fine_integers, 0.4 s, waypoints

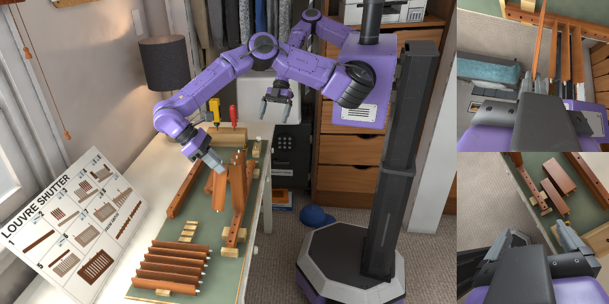R 371 78 202, 7 64 -77, 99 -12 -1, 94. L 383 534 247, -63 -14 -76, 22 -98 0, 7. Base. Camera 5 1208 746, 40 -77 -50, -91 -41 -9
37115,7830,20151,-19402,-17158,-6973,9400,38296,53438,24703,28645,3202,-10527,736,0,0,0

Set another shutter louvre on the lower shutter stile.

37105,7838,20126,-19401,-17158,-6965,9400,35787,51684,23174,27561,3081,-12805,0,0,0,6
